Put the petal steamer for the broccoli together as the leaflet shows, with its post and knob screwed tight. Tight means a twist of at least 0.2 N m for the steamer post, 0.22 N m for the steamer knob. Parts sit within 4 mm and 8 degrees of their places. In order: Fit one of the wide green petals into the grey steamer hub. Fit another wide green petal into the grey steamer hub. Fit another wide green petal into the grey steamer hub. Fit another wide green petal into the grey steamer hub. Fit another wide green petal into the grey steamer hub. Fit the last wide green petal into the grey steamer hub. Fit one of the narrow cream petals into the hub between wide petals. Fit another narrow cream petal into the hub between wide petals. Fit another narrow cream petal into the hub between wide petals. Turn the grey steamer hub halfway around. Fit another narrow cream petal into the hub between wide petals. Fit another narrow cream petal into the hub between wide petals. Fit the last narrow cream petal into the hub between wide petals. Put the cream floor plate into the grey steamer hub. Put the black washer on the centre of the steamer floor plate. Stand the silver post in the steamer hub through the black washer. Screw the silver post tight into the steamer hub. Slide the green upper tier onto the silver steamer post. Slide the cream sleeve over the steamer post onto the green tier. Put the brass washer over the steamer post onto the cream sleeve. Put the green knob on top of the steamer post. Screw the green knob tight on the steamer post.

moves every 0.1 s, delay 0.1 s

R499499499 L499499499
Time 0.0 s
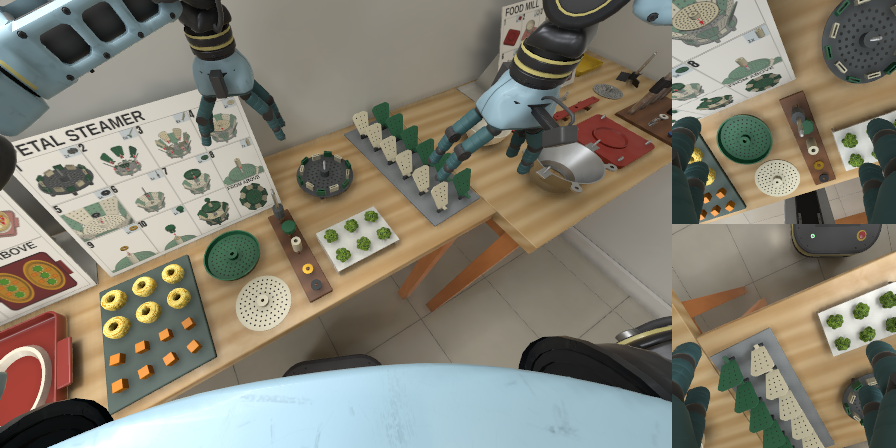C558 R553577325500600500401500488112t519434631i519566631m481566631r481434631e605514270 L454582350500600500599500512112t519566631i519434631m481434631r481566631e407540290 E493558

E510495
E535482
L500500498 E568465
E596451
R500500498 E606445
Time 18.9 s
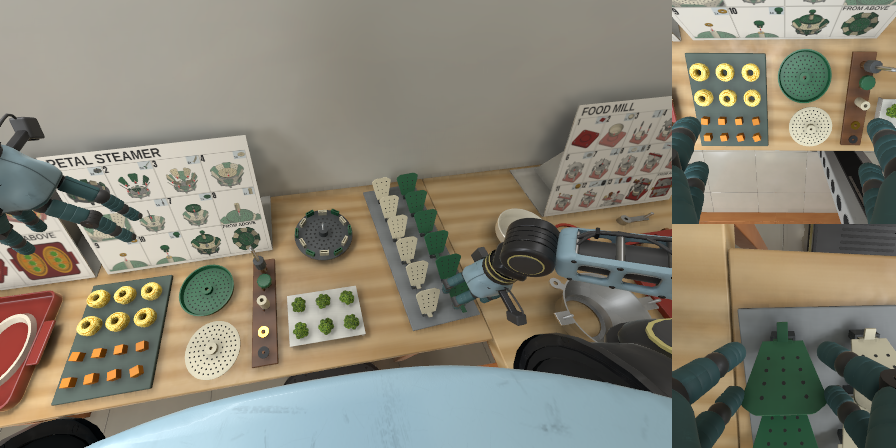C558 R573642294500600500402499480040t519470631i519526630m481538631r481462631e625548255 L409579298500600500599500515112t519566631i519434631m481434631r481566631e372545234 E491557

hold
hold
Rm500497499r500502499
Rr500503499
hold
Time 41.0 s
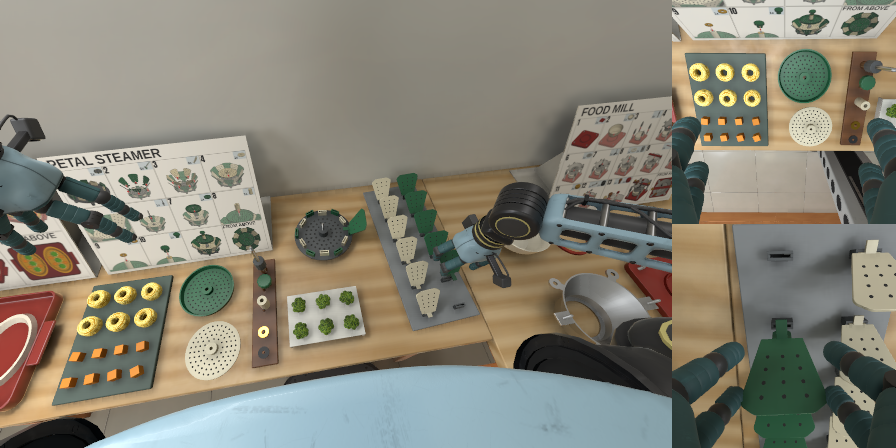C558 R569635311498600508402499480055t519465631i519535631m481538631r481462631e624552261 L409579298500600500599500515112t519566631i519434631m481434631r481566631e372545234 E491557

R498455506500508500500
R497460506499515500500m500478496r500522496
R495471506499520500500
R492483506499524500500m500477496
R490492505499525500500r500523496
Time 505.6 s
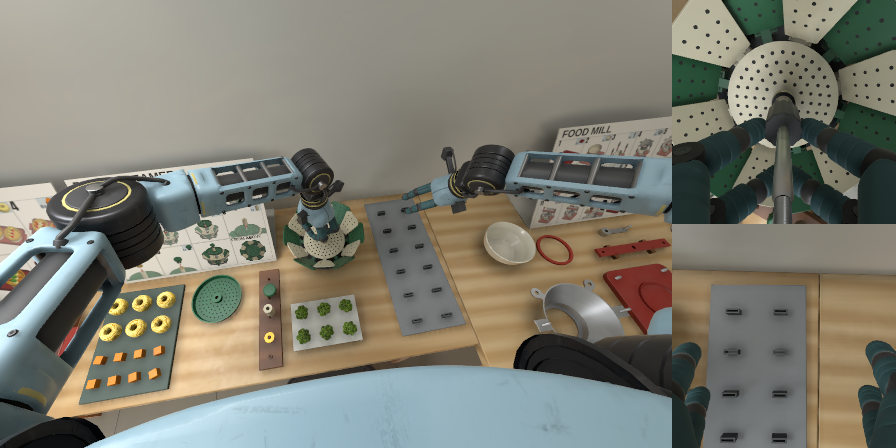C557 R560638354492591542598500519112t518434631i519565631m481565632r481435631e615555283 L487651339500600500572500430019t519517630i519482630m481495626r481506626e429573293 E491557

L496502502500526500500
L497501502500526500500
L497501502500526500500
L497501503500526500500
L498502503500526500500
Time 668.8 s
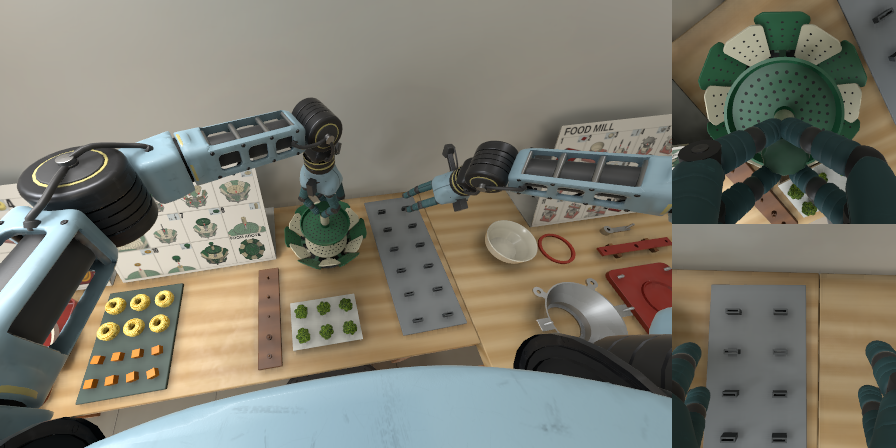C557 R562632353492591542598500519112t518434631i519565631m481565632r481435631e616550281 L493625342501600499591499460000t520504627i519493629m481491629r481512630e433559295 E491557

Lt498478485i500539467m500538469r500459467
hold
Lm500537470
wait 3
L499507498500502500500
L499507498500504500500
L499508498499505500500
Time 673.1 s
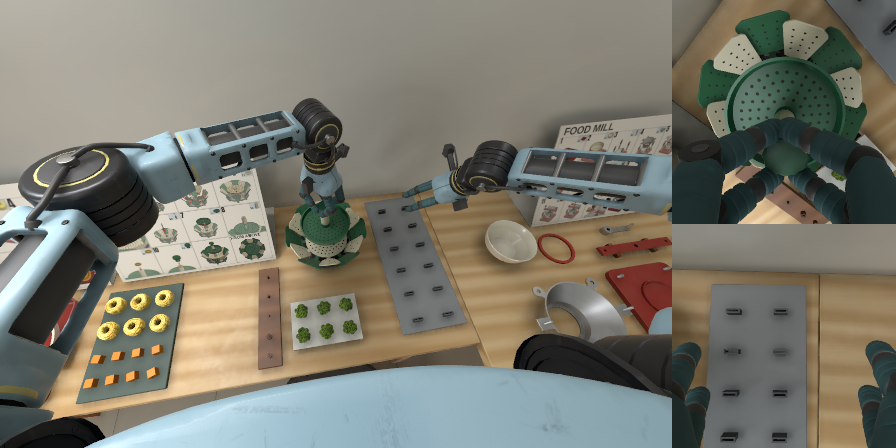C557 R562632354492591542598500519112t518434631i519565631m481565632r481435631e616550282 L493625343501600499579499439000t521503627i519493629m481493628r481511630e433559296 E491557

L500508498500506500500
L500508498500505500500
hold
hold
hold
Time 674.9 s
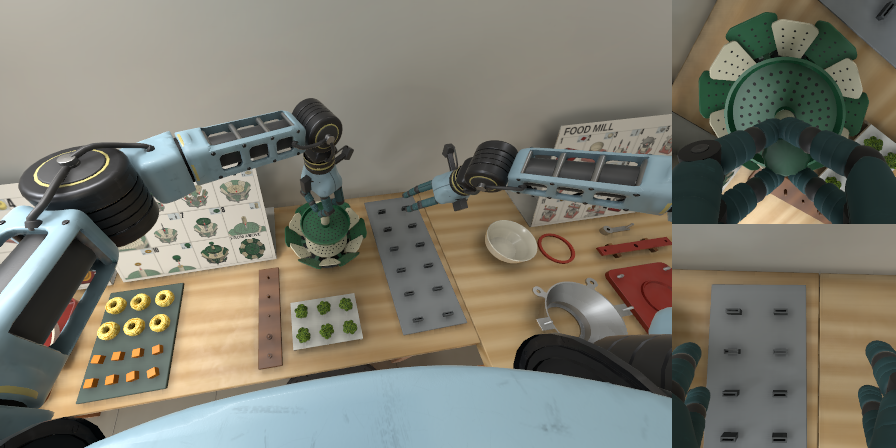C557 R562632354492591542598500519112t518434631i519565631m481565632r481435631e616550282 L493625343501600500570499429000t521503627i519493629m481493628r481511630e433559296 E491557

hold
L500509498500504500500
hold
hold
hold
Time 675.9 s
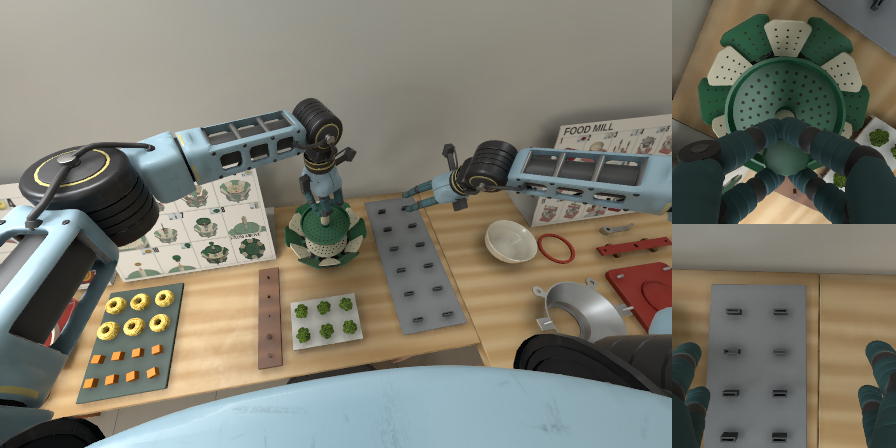C557 R562632354492591542598500519112t518434631i519565631m481565632r481435631e616550282 L493625343501600499563499423000t521503627i519493629m481493628r481511630e433559296 E491557

Lm500535472
hold
hold
L500508498499502500500
L500508498499504500500
L500509498500506500500
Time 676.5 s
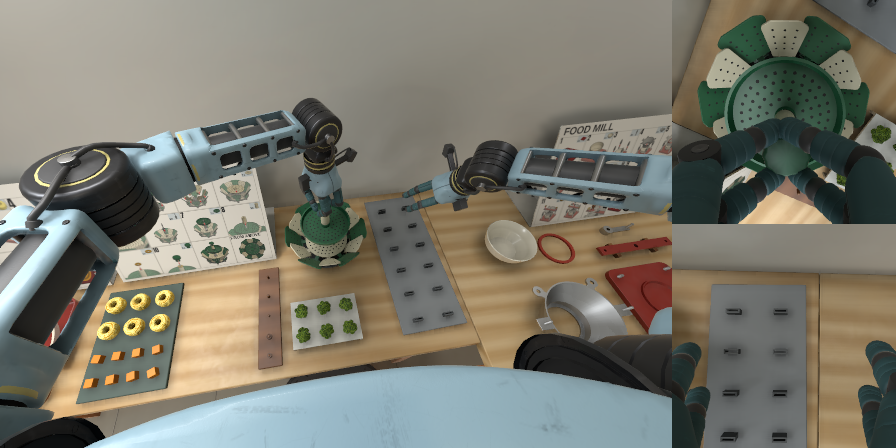C557 R562632354492591542598500519112t518434631i519565631m481565632r481435631e616550282 L493625343501600499561498421000t521503627i519493629m481493628r481511630e433559296 E491557

L500509498500507501500
L500509498500507501500
hold
hold
hold
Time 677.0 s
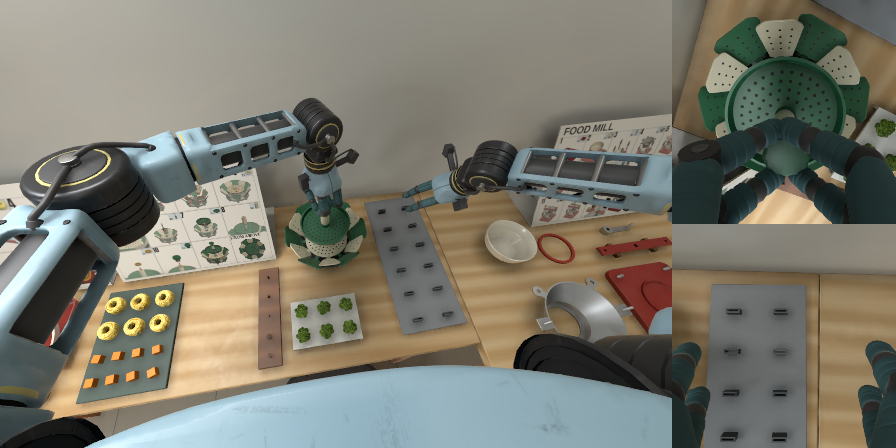C557 R562632354492591542598500519112t518434631i519565631m481565632r481435631e616550282 L493625343501600499555499417000t521503627i519493629m481494628r481511630e433559296 E491557

hold
L500508498500502500500
L500508498500504500500
L500509498500506500500
L500509498499507500500
L500508498499506500500
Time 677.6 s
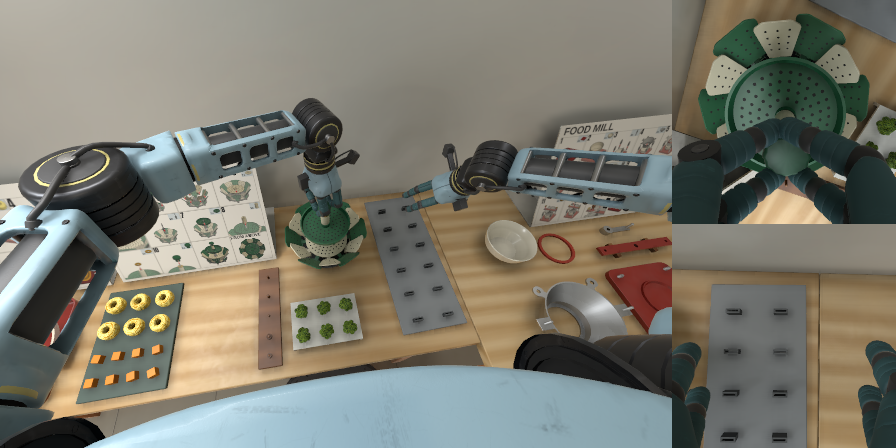C557 R562632354492591542598500519112t518434631i519565631m481565632r481435631e616550282 L493625343501600500552499415000t521503627i519493629m481494628r481511630e433559296 E491557

hold
hold
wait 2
L500509498500503501500
L500509498500505501500
L500508498500506500500
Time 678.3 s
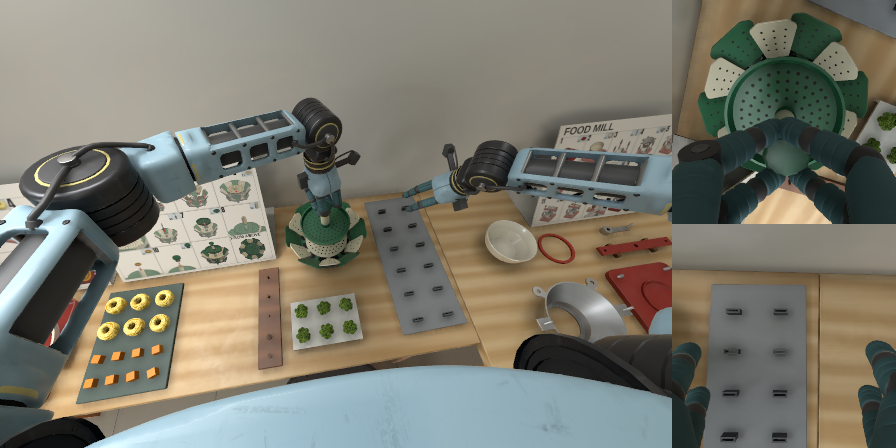C557 R562632354492591542598500519112t518434631i519565631m481565632r481435631e616550282 L493625343501600499549499413000t521503627i519493629m481494628r481511630e433559296 E491557

L500508498500507500500
hold
hold
hold
Lr500460468
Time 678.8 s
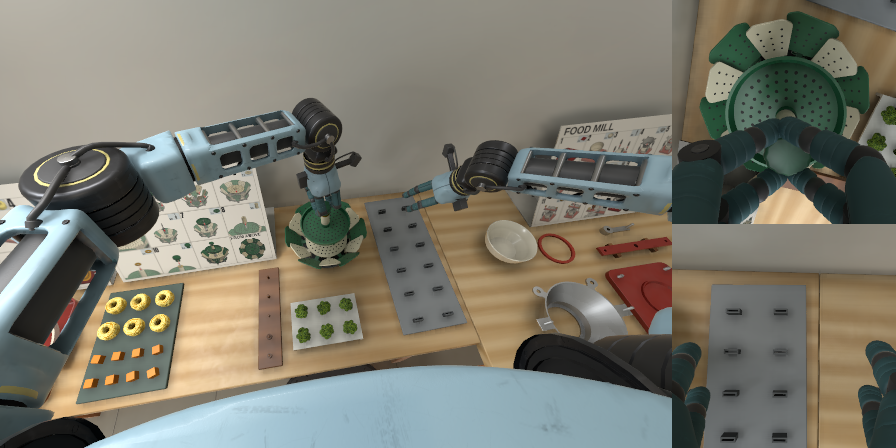C557 R562632354492591542598500519112t518434631i519565631m481565632r481435631e617550282 L493625343501600499543499410000t521503627i519493629m481495627r481510629e433559296 E491557

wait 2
L500507497499501501500
L500505497
L501503497
L501501497
hold
L500501497
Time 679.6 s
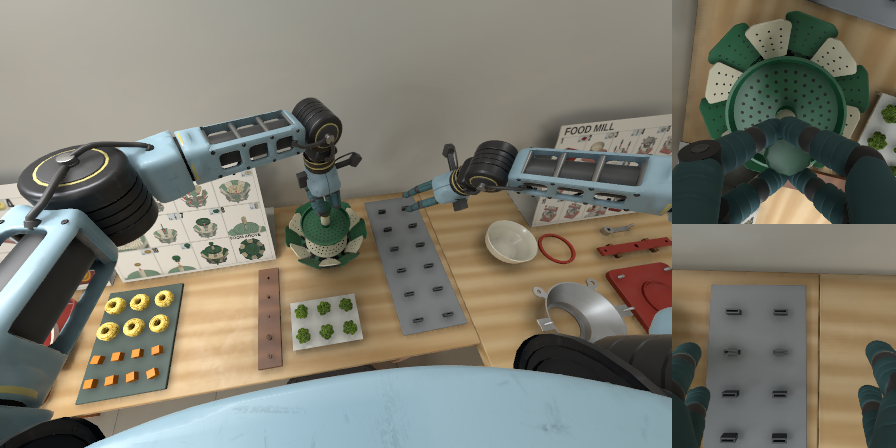C557 R562632354492591542598500519112t518434631i519565631m481565632r481435631e617550281 L493625342501600499542498409000t521503627i519493629m481496628r481510629e433559295 E491557

L499500498
hold
L499500498
Lt497482488i500535472m500529477r500463473
Lt497487492i500529480m500523484r500470481
hold
Lt497484491i500532477m500526482r500467478
Lt497482488i500536472m500529477r500463473
Lt498480487i500538470m500531475r500461471
Lt498486491i500531477m500525481r500468478
Lt499505500i500508494m500503496r500490494
Lt499524504i500482501m500479503r500515501
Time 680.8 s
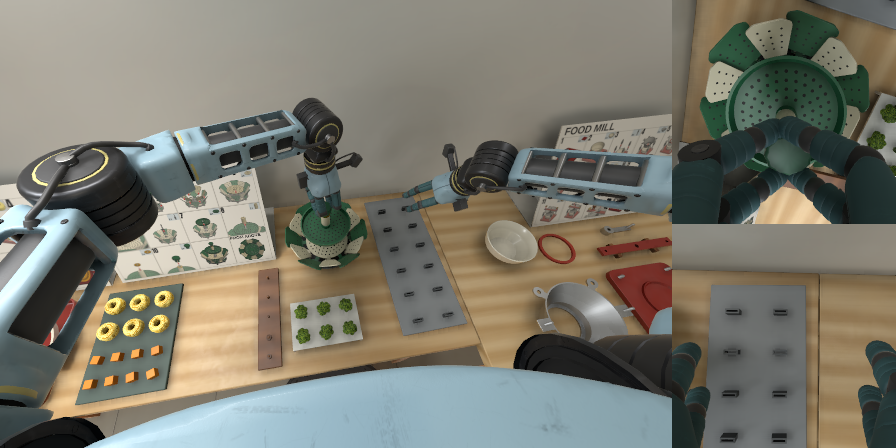C557 R562632353492591542598500519112t518434631i519565631m481565632r481435631e616550281 L493625342501600499542499409000t521503627i519493629m481496628r481510629e433559295 E491557

Lt499528505i500475502m500472504r500522502
Lt498532504i500471502m500469503r500524501
Lt498527502i500483501m500483501r500519500
Lt497521500i500494500m500494500r500513499
Lt497515500
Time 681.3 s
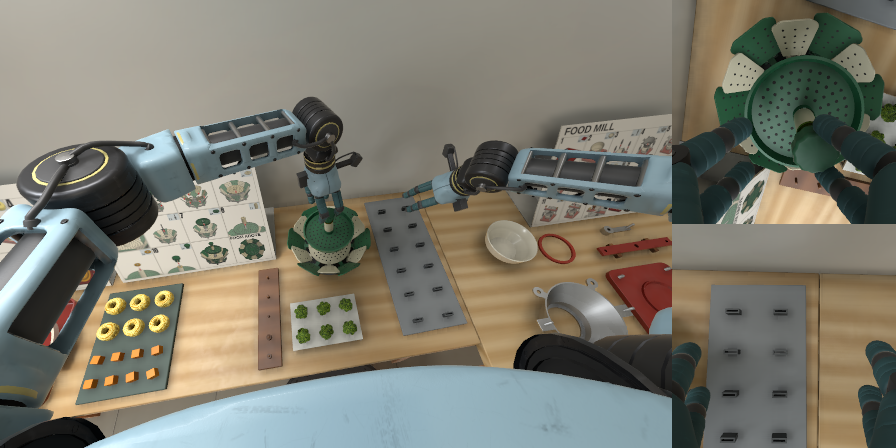C557 R562632353492591542598500519112t518434631i519565631m481565632r481435631e616550281 L493625342501600499542498409047t521531630i519468631m481467631r481534631e433559295 E491557

L498501497t496500500i500506499m500506499r500496499
L496500496t497480498i500523495m500523495r500473496
L493499494t498466492i500539484m500539484r500454486
L490498494t498463487i500543477m500543477r500449478
L490497494t498480492i500523488m500524488r500468485
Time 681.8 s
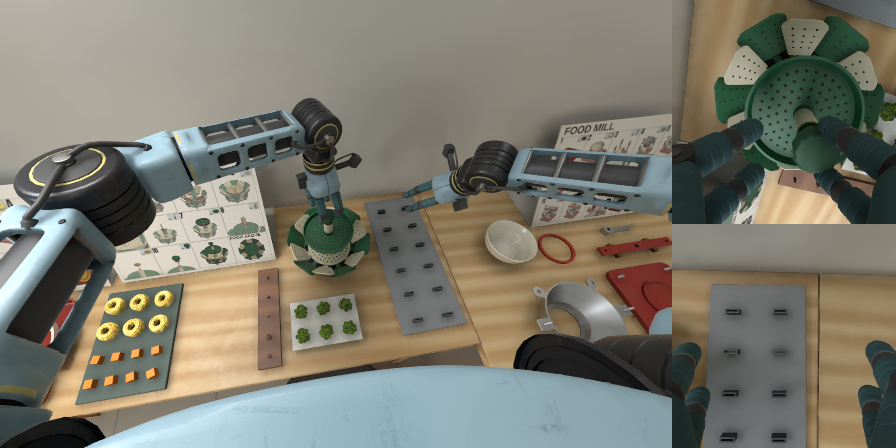C557 R562632353492591542598500519112t518434631i519565631m481565632r481435631e616550281 L492625341501600498542498409023t520524629i519485627m481484627r481523629e432559295 E491557

L491496493t499487497i500514495m500508499r500483493
L494496494t499493500i500506500m500500503r500491498
Lt499498502i500500503m500494506r500498501
L498498497t499501502i500497503m500490506r500502502
Lt499502501i500495503m500489505r500505502
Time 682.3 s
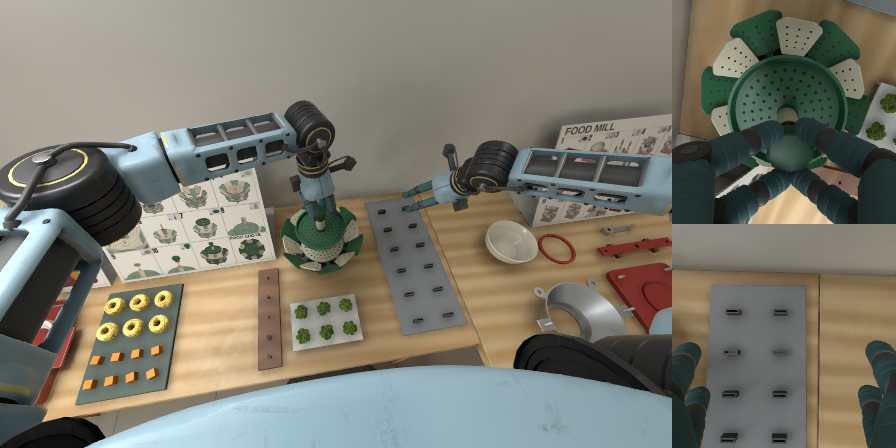C557 R562632353492591542598500519112t518434631i519565631m481565632r481435631e617550281 L490624339500600499542499409008t520515629i519491627m481496625r481511628e428558294 E491557

Lt499503501i500494503m500489504r500507502
Lt499503500i500493502m500492502r500508501
Lt499501501i500498501m500497501r500504501
Lt500499500i500502499m500503499r500497499
Lt501499500m500503499r500496499
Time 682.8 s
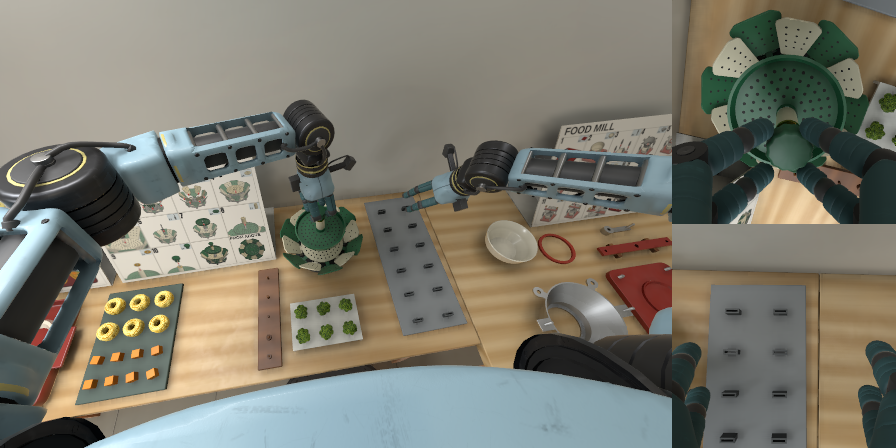C557 R562632353492591542598500519112t518434631i519565631m481565632r481435631e616550281 L490624339501600499542498409018t519519630i519485630m481485629r481518630e428558294 E491557

Lt501502499i500500499m500501499r500499499
Lt500506500i500493500m500493500r500505500
Lt499522501i500479502m500479502r500520502
Lt499525501i500473502m500473502r500525502
Lt499518501i500477502m500477502r500522502
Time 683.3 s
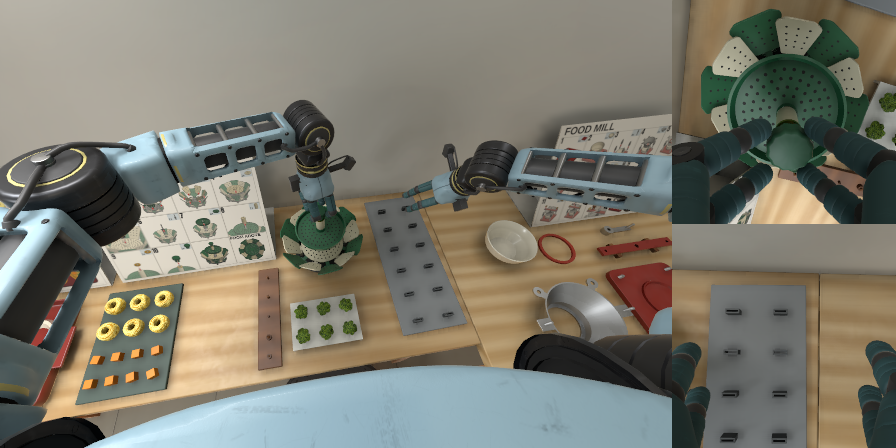C557 R562632353492591542598500519112t518434631i519565631m481565632r481435631e616550281 L489624339501600498542498409038t519530631i519476630m481477630r481524630e428558294 E491557

hold
Li500493500m500493500r500507500
hold
Lm500498500
hold
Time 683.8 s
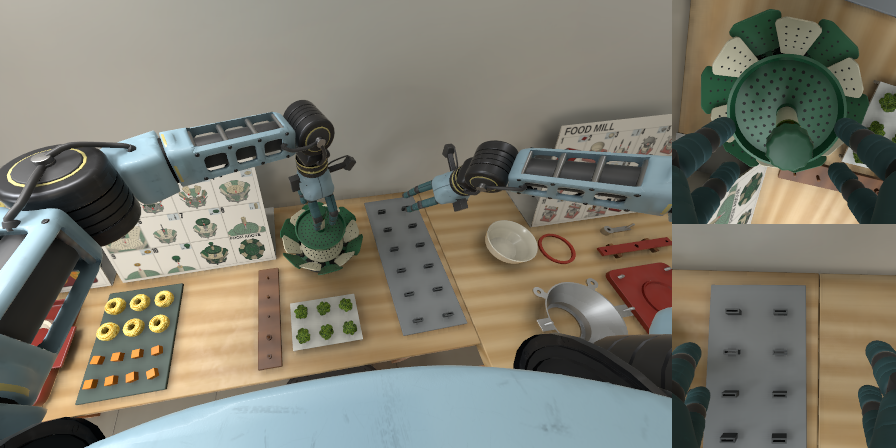C557 R562632353492591542598500519112t518434631i519565631m481565632r481435631e616550281 L490624339501600499542498409069t519543631i519458631m481457631r481543631e428558294 E491557

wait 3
L497499497i500501500m500501500r500499500
L495499496t500492499i500513499m500513499r500487499
L493499494t500496500i500505500m500505500r500495500
L492499493t500491500i500505500m500505500r500495500
L492500492i500505500m500505500r500495500
L493500493
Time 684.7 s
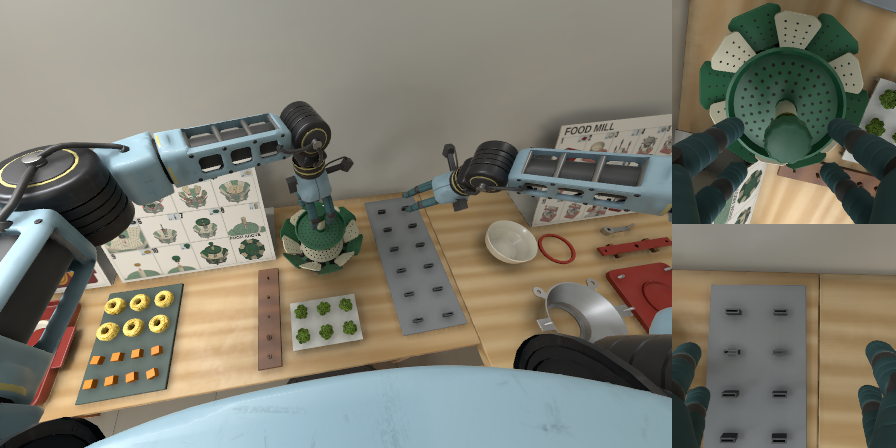C557 R562632353492591542598500519112t518434631i519565631m481565632r481435631e616550281 L488624338501600499542499409057t519538631i519464631m481464631r481536631e426558294 E491557

L495500495t500497500r500495500
Lt500486497i500520496m500520496r500480496
Lt500494499i500509499m500509499r500492499
L499499498t500501500i500498500m500498500r500502500
Li500491502m500491502r500509502
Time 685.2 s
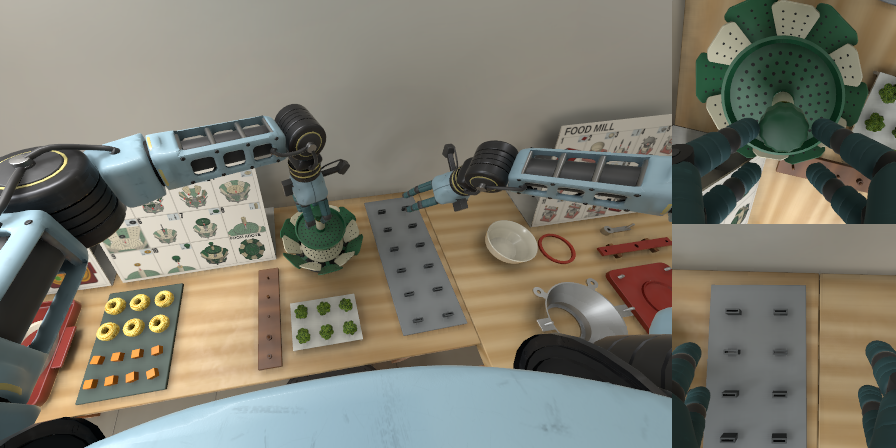C557 R562632353492591542598500519112t518434631i519565631m481565632r481435631e616550281 L486624336501600499542499409031t519525630i519477630m481478629r481522629e424558294 E491557

Li500491502
Li500496501
Lt500488500i500512500m500512500r500488500
Lt500488500i500513500m500512500r500488500
Lt500488500i500513500m500512500r500488500
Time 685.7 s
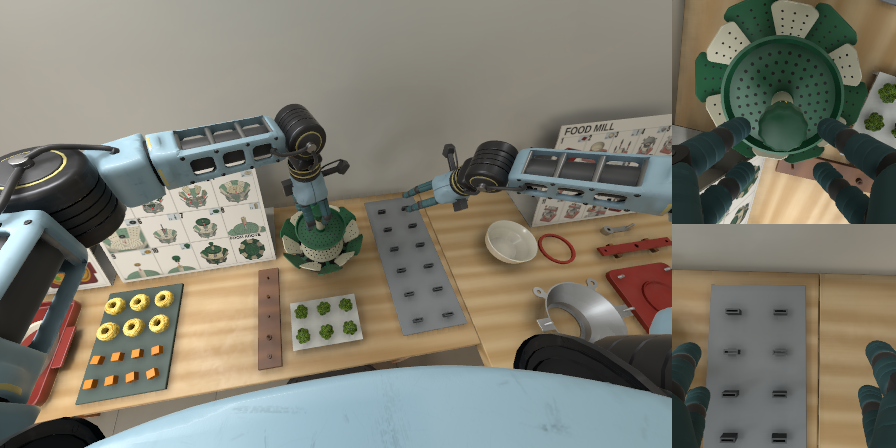C557 R562632353492591542598500519112t518434631i519565631m481565632r481435631e616550281 L486624336501600499542498409036t519526631i519473632m481474631r481526631e424558294 E491557

Lt500497499i500507498m500506498r500494498
Lt500486494i500525489m500521490r500479490
Lt500474487i500540476m500535478r500465478
Lt500470483i500545469m500537473r500463473
Lm500526481r500474481
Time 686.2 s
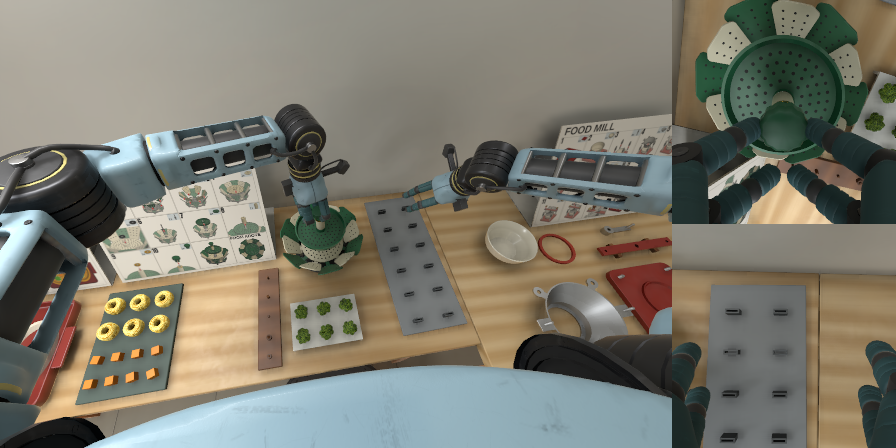C557 R562632353492591542598500519112t518434631i519565631m481565632r481435631e616550281 L486624336500600499542498409026t519521630i519479631m481494625r481506625e424558293 E491557

Lt500468483i500547468m500528480r500472480
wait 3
L499501498
L499503498
L499506498
L499509498
L499509499
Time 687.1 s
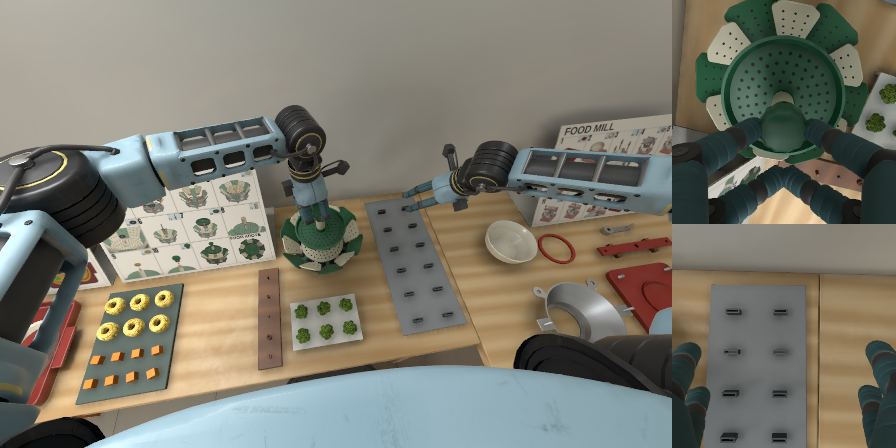C557 R562632353492591542598500519112t518434631i519565631m481565632r481435631e616550281 L486625336501600499542499409025t518520630i519479631m481495626r481505625e423558294 E491557

hold
hold
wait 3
L499508499499501501500
L499508499499502501500
L499508499499504501500
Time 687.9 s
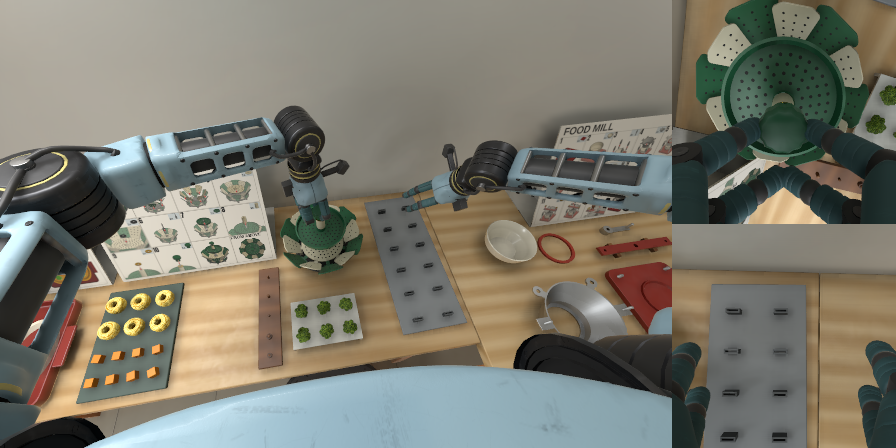C557 R562632354492591542598500519112t518434631i519565631m481565632r481435631e616550282 L487625337502600500542499409025t518520630i519479631m481495626r481505625e423558294 E491557

L499508499499504501500
L499508499499504501500
hold
hold
hold
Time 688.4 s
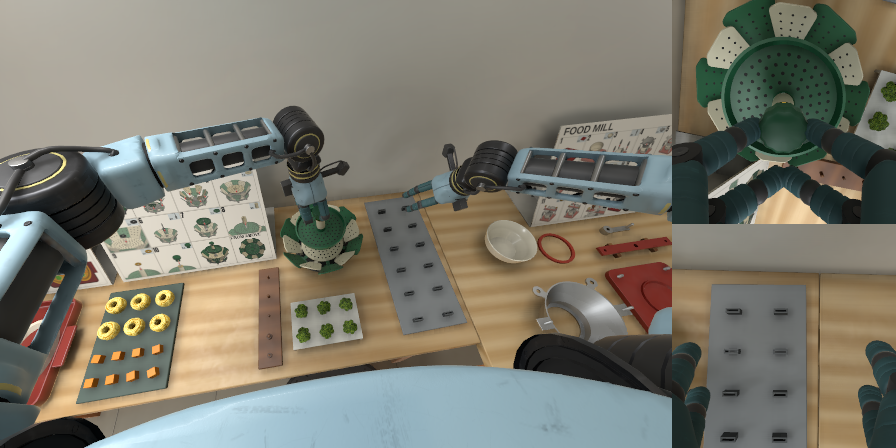C557 R562632354492591542598500519112t518434631i519565631m481565632r481435631e616550282 L486625337502600500538499408025t519520630i519479631m481495626r481505625e423558294 E491557

hold
L499508499498502501500
L499508499498503501500
L499508499499505501500
L499508499499505502500
hold
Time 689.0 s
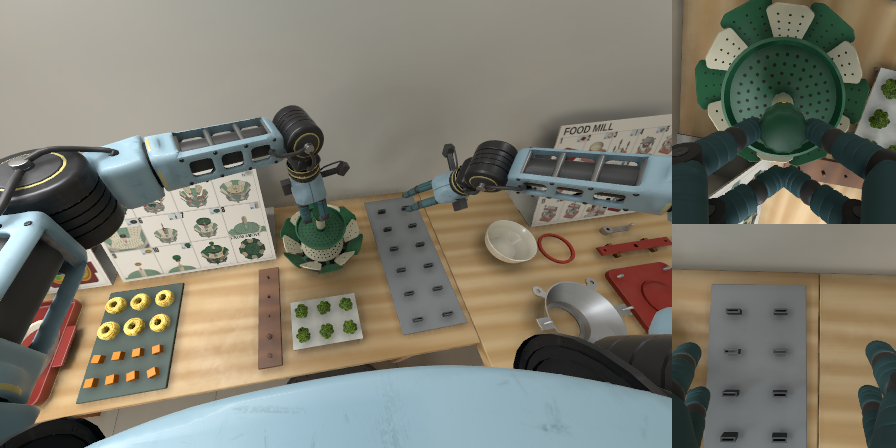C557 R562632354492591542598500519112t518434631i519565631m481565632r481435631e616550282 L486625338502600500535499406025t519520630i519479631m481495626r481505625e423558294 E491557

hold
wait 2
L499508499499503501500
L499509499499504501500
L499508499499505501500
L499508499499505501500
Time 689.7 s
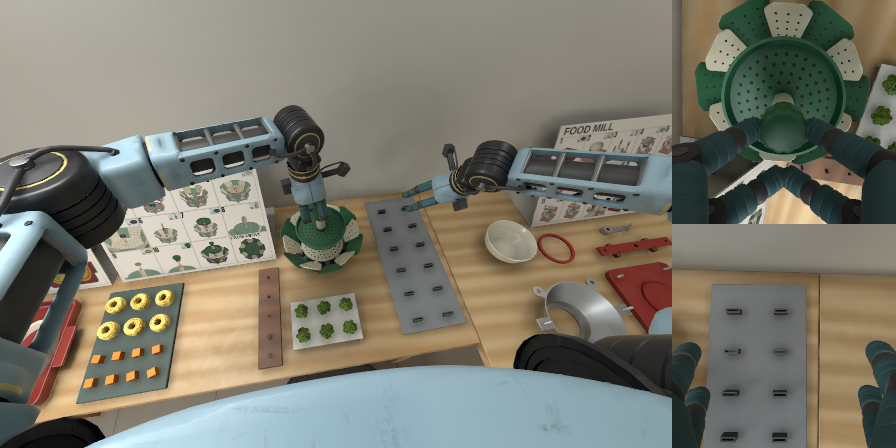C557 R562632354492591542598500519112t518434631i519565631m481565632r481435631e616550282 L486625338502600500532499405025t519520630i519479631m481495626r481505625e423558294 E491557

hold
hold
hold
hold
L500508499499503501500
L500509499499504501500
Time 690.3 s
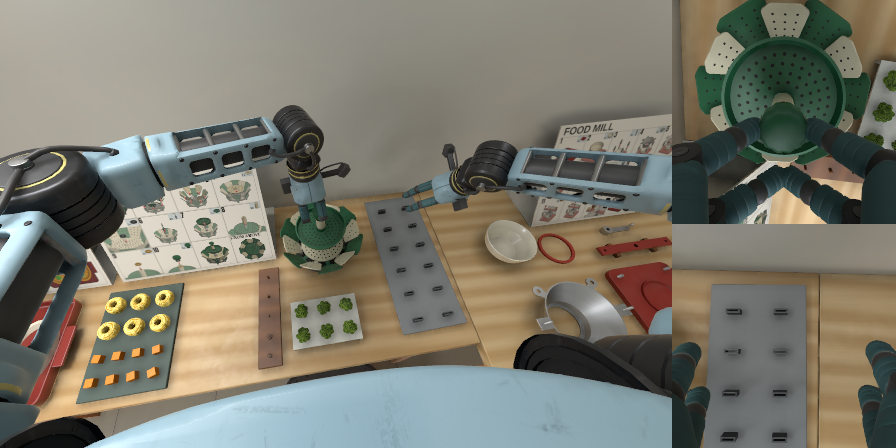C557 R562632354492591542598500519112t518434631i519565631m481565632r481435631e616550282 L486625338502600500529500404025t519520630i519479631m481495626r481505625e423558294 E491557

L499509499499505501500
L499508499499505501500
hold
L500508499498503502500
hold
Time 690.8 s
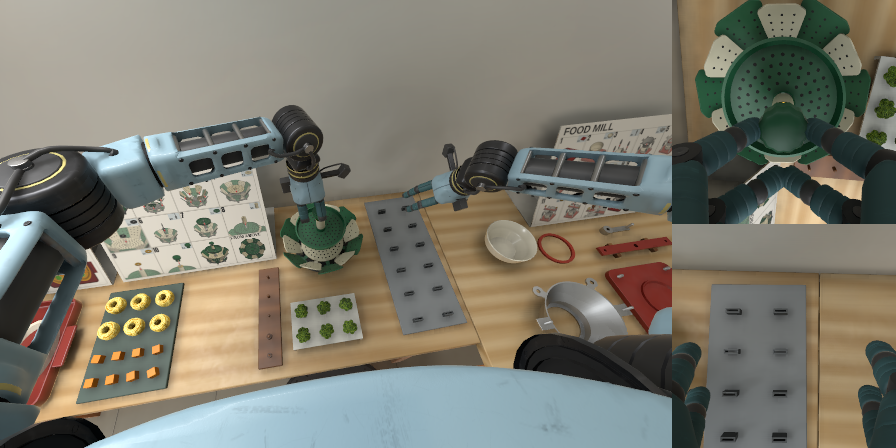C557 R562632354492591542598500519112t518434631i519565631m481565632r481435631e616550282 L486625338502600500525500403025t519520630i519479631m481495626r481505625e423558294 E491557

hold
hold
hold
L500505499499500501500
L500503498499499501500
L500502498499497501500
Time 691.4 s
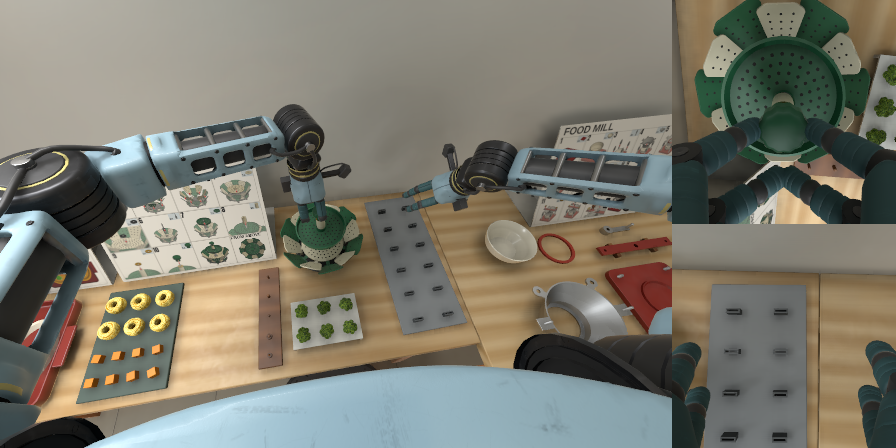C557 R562632354492591542598500519112t518434631i519565631m481565632r481435631e616550282 L486625338502600500525499403025t519520630i519479631m481495626r481505625e424558294 E491557

L500501498499497501500
hold
L499500498
hold
hold
hold
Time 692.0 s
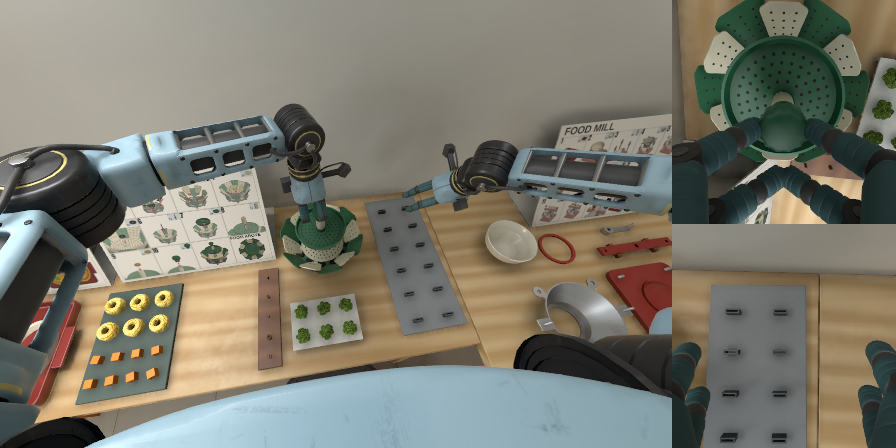C557 R562632354492591542598500519112t518434631i519565631m481565632r481435631e617550281 L486624337501600499528499404025t519520630i519479631m481495626r481505625e424558294 E491557

Lt500483494i500527488m500516491r500485491
Lt500501500i500501500m500499500r500499500
Lt500502500i500498500m500498500r500502500
Lt500504500i500496500m500496500r500504500
Lt500510500i500491499m500485502r500516502
Lt500526501i500477499m500470505r500531505
Lt500519501i500481500m500470505r500530505
Lt500511501i500487500m500477503r500523503
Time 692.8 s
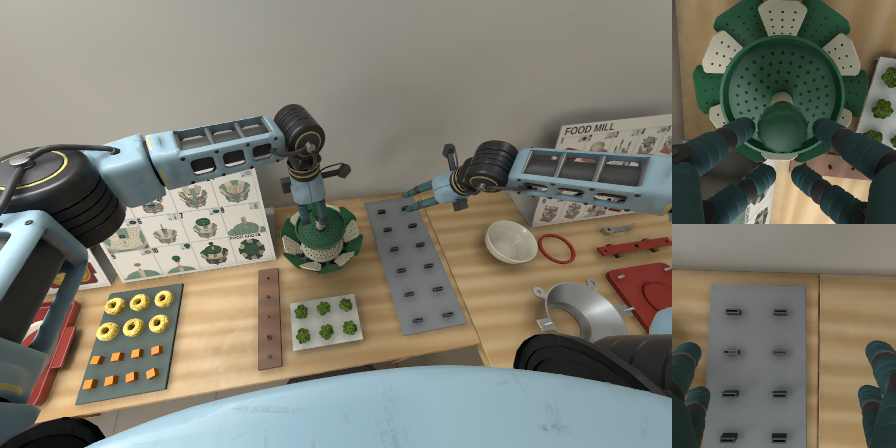C557 R562632353492591542598500519112t518434631i519565631m481565632r481435631e616550281 L486625337501600499528498404047t519532631i519469631m481482628r481518628e424558293 E491557

Li500496500m500487501r500513501
Lm500493500r500507500
hold
hold
hold
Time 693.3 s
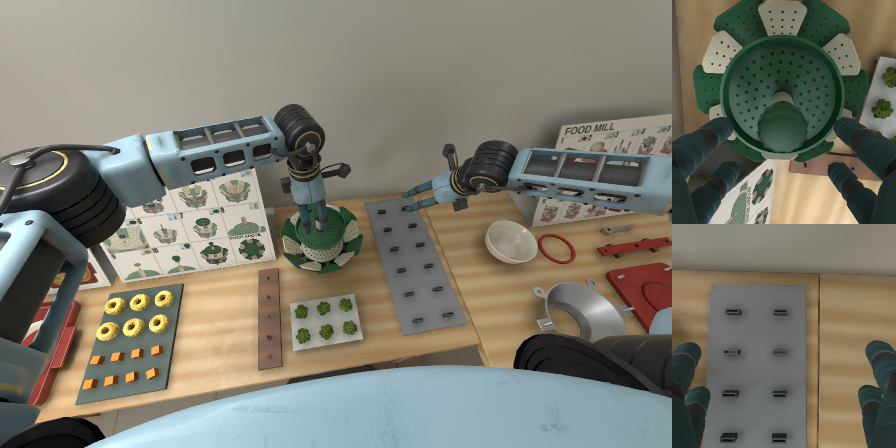C557 R562632353492591542598500519112t518434631i519565631m481565632r481435631e616550281 L486625337501600499528498404070t519543632i519457631m481458631r481542631e424558293 E491557

L500494499t500513500i500488500m500487500r500513500
L500487499t500521500i500477500m500476500r500524500
L499477499
L496471497t500513499
L487468491
L478468483
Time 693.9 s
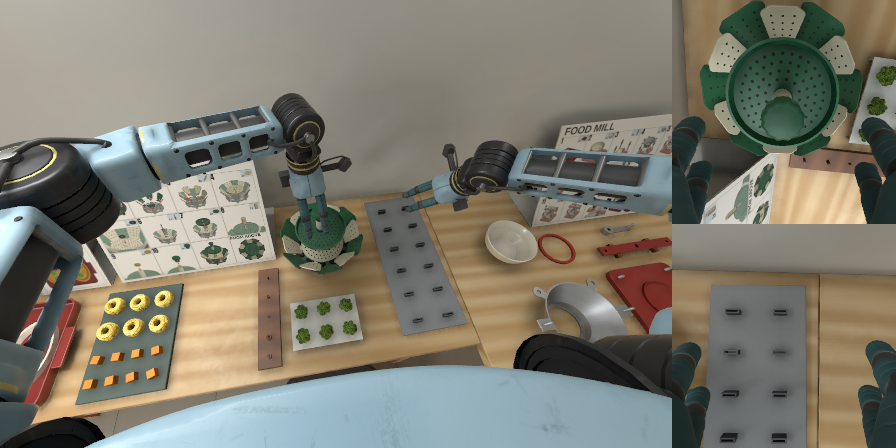C557 R562632353492591542598500519112t518434631i519565631m481565632r481435631e616550281 L486619337501600499528499404112t519564632i519435631m481435632r481565632e423555293 E491557

L468473475
L463479469
L460486465
L459491464
L458496463
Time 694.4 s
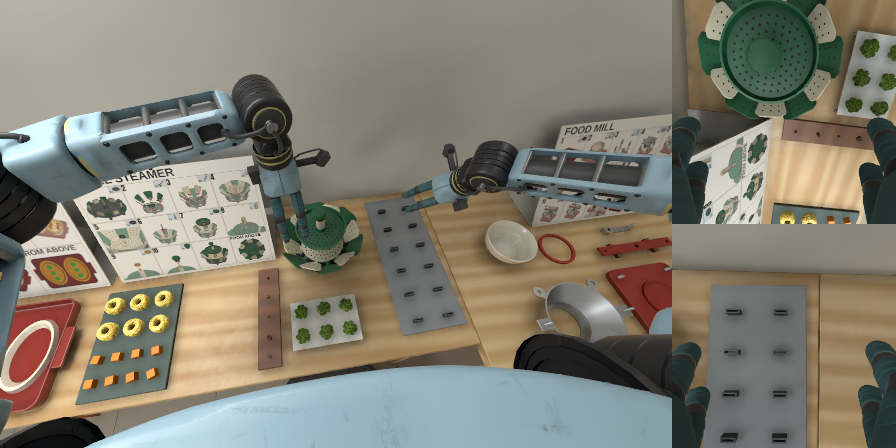C557 R562632353492591542598500519112t518434631i519565631m481565632r481435631e616550281 L475609328501600500528499404112t519566631i519434631m481434631r481566631e408550288 E491557

L458499464
L458500463
L458501463
L458502463
L459504464
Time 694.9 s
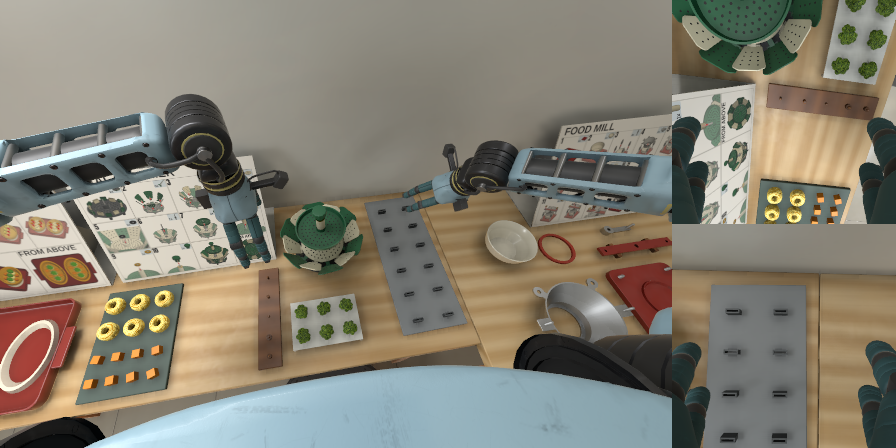C557 R562632353492591542598500519112t518434631i519565631m481565632r481435631e617550281 L458607314501600500528499404112t519566631i519434631m481434631r481566631e391550275 E491557

L464505467
L469505472
L476504478
L482503483
L489502489
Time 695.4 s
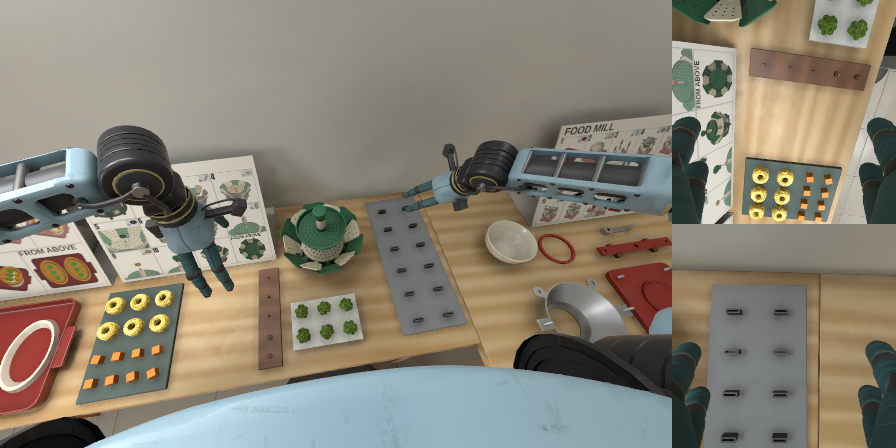C557 R561630353492591542598500518112t518434631i519565631m481565632r481435631e615549281 L443607302501600499527499404112t519566631i519434631m481434631r481566631e378550260 E491557

hold
hold
hold
hold
hold
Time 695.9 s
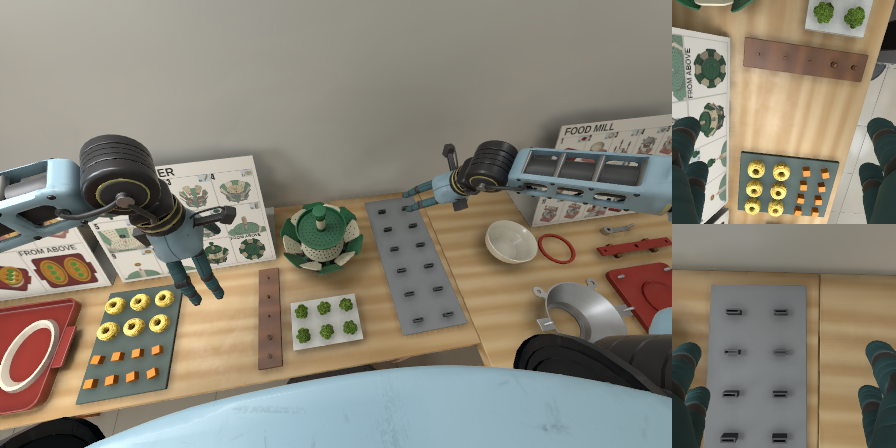C557 R562632354492591542598500519112t518434631i519565631m481565632r481435631e617550281 L441610300501600499528498404112t519566631i519434631m481434631r481566631e379551256 E491557

hold
hold
hold
hold
hold
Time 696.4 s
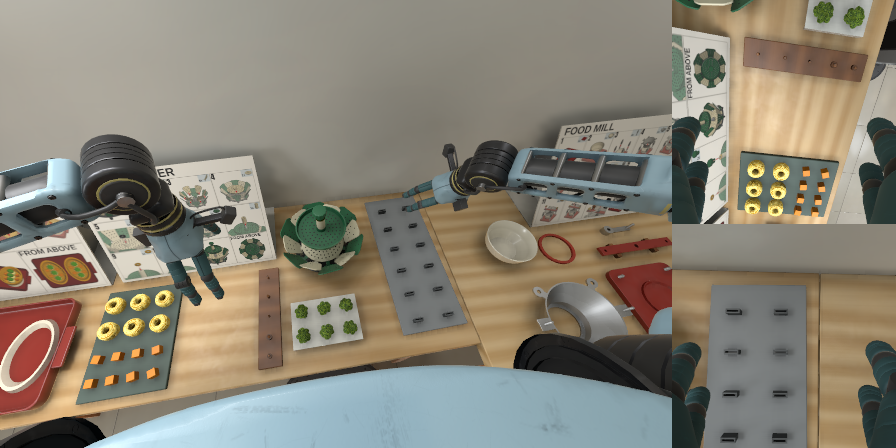C557 R562632354492591542598500519112t518434631i519565631m481565632r481435631e617550281 L441610299501600499528498404112t519566631i519434631m481434631r481566631e379551256 E491557

done
